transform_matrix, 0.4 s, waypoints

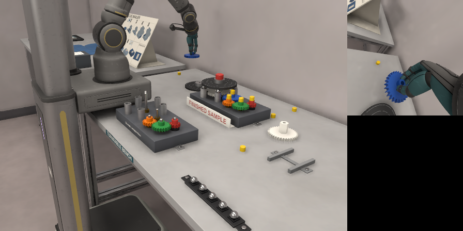R 513 132 146, 1 0 -100, 79 61 0, 12, tips 13 28 104, 18 54 105, 3 51 105. Base. Camera -338 -1098 457, 48 78 -40, 85 -52 0
matrix: -0.615 0.789 0.005 0.513 0.789 0.615 0.001 0.132 -0.003 0.004 -1.000 0.146; gripper: 0.012; thumb: 0.013 0.028 0.104; index: 0.018 0.054 0.105; middle: 0.003 0.051 0.105
base: 0.000 0.000 0.000

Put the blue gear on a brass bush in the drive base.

matrix: -0.512 0.859 0.002 0.485 0.859 0.512 -0.001 0.024 -0.002 0.001 -1.000 0.168; gripper: 0.000; thumb: 0.014 0.040 0.100; index: 0.017 0.046 0.103; middle: 0.003 0.046 0.103
